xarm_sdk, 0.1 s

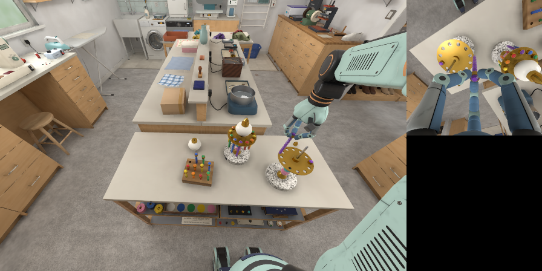R 416 -141 336, 1 1 -100, 86 51 1, 14, tips 0 -14 146, 13 8 146, -13 7 146. Base. Camera 51 209 742, 66 0 -75, 0 -100 0
arm.set_servo_cartesian([416.1, -140.5, 336.2, 179.4, -0.1, 120.7])
arm.set_gripper_position(81)
arm.move_thumb(0.0, -13.8, 146.2)
arm.move_index(13.4, 7.9, 146.0)
arm.move_middle(-13.1, 7.3, 146.1)
base.move(0.0, 0.0, 0.0)

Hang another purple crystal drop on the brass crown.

arm.set_servo_cartesian([413.7, -156.4, 337.3, 179.7, 0.3, 120.7])
arm.set_gripper_position(2)
arm.move_thumb(0.0, -6.0, 142.4)
arm.move_index(3.4, 1.6, 140.5)
arm.move_middle(-3.0, 1.4, 140.3)
